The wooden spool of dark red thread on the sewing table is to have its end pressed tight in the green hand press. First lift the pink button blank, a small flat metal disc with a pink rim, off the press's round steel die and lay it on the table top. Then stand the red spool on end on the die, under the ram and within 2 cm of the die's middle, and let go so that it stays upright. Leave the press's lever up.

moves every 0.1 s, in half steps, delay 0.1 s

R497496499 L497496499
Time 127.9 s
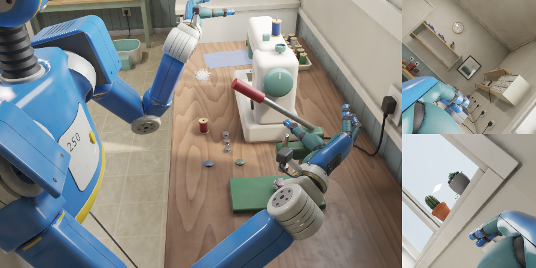C535 R557611417490488599599485508096t515488623i521606624m504606625e468663347 L513588537584494554554518418096t515512623i521394624m504394625e451666516

Rm500498500
Ri498500500m500481499
Ri496500500m500456485
Ri495500500m501445462
Rm502460457
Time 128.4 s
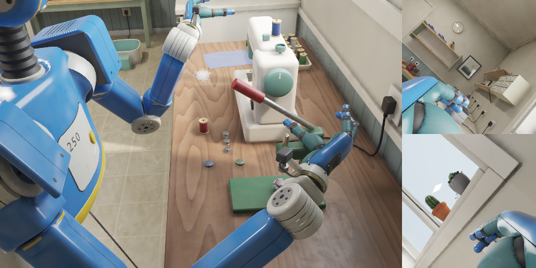C535 R557611417490488599599485508091t515488623i519605624m504583622e469663347 L513588537584495554554518418096t515512623i521394624m504394625e451665516

R499498498i498500500m502483469
Rm501496487
Rm500499494
Rt500501500i500499500m500500496
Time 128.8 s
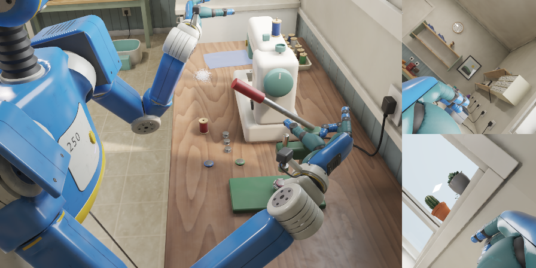C535 R557611417490488599599486508072t515488623i516605624m506544579e469663347 L513588537584495554554518418096t515512623i521394624m504394625e451665516

R492506498497504502500t500504501i500496501
R483520500487512506500t500516504i500484504m500499497
R472534502480520509500t500506502i500493502m500500499
R466542504476524512500t500501500i500499500
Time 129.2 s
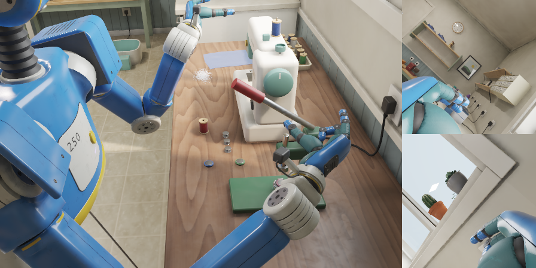C535 R556613417494491599599488505063t515493625i516599626m506543574e467664345 L513588537584495554554518418096t515512623i521394624m504394625e451665516

R465546505476526514500t500498498i500501498
R466544504476526514500t500501499 L499498498
R466544504475526513500t500503499i500497499
R467546506473526514500t500505500i500495500
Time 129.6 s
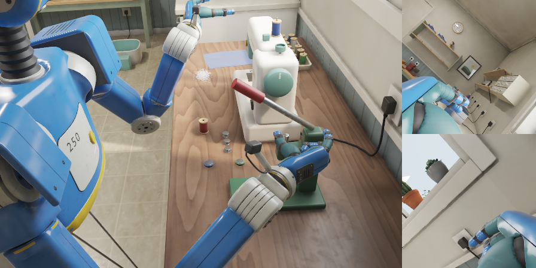C535 R550623418511508599599497489058t515497625i516595625m506544574e459668342 L513588537584495554554518418096t515512623i521394624m504394625e451665516

R467546506473526514500t500505500i500493497
R467546506473528514500t500505499i500494495
R467546506475528513500t500505496i500495492e475516527
R469544507475526513500t500506493i500496492e486508512
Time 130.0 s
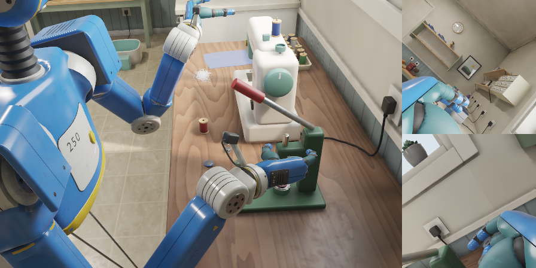C535 R544634419528528592596503470048t515503624i516587622m506544574e451673348 L513588537584495554554518418096t515512623i521394624m504394625e451666516

R470544506473526514500t500509486i499496492e492506510
R470544506473526514500t500506490i500496493e497504514
R469546507473526514500t500504492i500496493e504500509
R469546507473526514500t500505495i501495496e514496503
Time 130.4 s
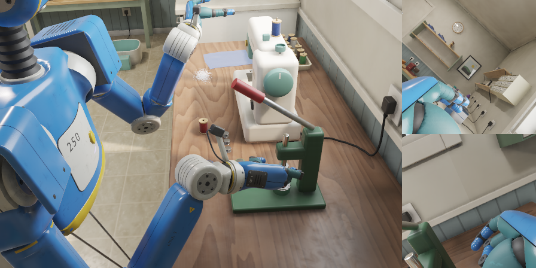C535 R539644420540546579588504452035t516513612i515581612m506544574e449675351 L513588537584495554554518418096t515512623i521394624m504394625e451665516

R472548509475526513500t500505498i499500500e518494509
R477552516476526514500t500506499i501495499m500500499e530490511
R491556526478522513500t500502498i500497499m500500501e546480510
R512560538481518511500t501501498m500500501e555476516
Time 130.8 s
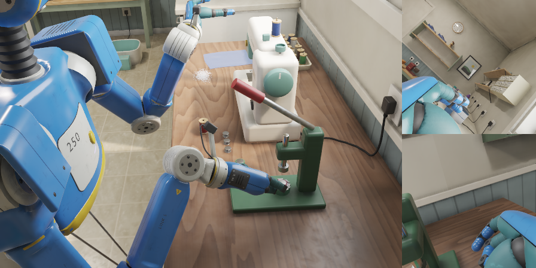C535 R533655422548563561577503436027t516518608i516577609m506544574e452674353 L513588537584495554554518418096t515512623i521394624m504394625e451666516

R528556544487512506500t501503499i501495500e553474517
R534544542e549474515
R527524528t500503500e532482507
R512510511t500502500
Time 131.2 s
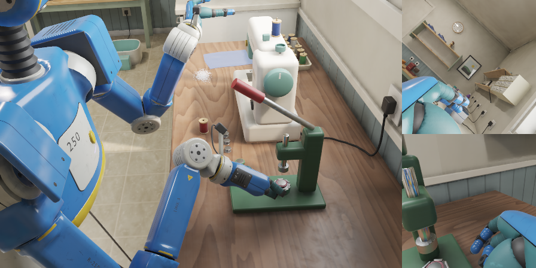C535 R538667430550571550570500429021t517521606i517571608m506544575e462669356 L513588537584495554554518418096t515512623i521394624m504394625e451665516

hold
Rt500502499i500496499m500500499
Rt501506498i501492497m500500497
Rt500502499i500498499m500500499
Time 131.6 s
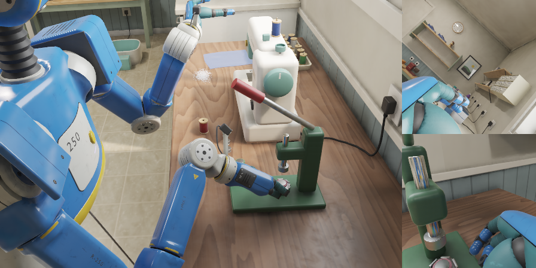C535 R540669431550571550571500429018t517524606i517569607m506544575e464668356 L513588537584495554554518418096t515512623i521394624m504394625e451665516

Rt500499501i499504501m500500501
R496494498i499505502
hold
hold
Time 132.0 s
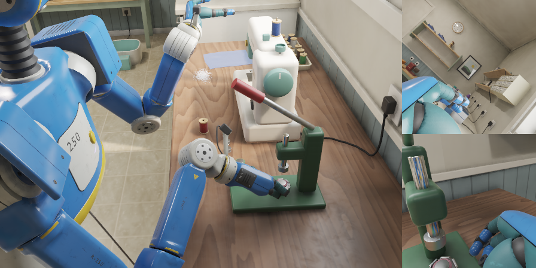C535 R540669431550571550571500429016t517525606i517569607m506544574e464668356 L513588537584495554554518418096t515512623i521394624m504394625e451665516

hold
R511500509
R524504520
R529508528e531480517
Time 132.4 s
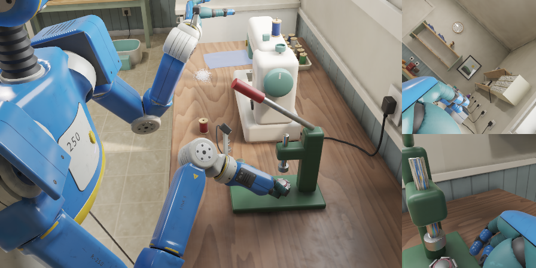C535 R540669432550571550571500429017t517525606i517569608m506544574e464668357 L513588537584495554554518418096t515512623i521394624m504394625e451665516

R529510528e538474510
R524512520e529478507
R515512514e513492508
R505510507
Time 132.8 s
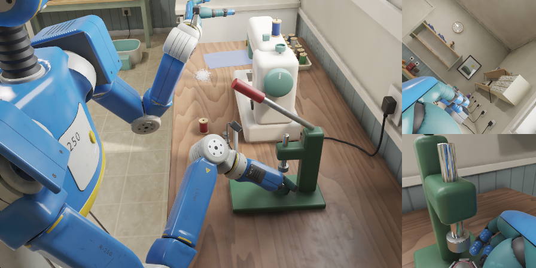C535 R547671437550571550571500429017t517525606i517569608m506544574e470664360 L513588537584495554554518418096t515512623i521394624m504394625e451665516

R501508502
R499504498
hold
hold
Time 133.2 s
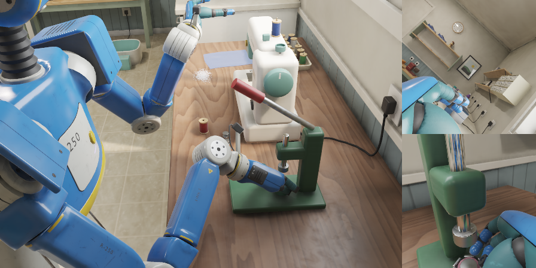C535 R548673438550571550571500429017t517525606i517569608m506544574e470664360 L513588537584494554554518418096t515512623i521394624m504394625e451666516

Rt501505500i501495500
hold
Rt500504500i500495500
Rt499499500i499500500
Rt499500499i500498499m500500499
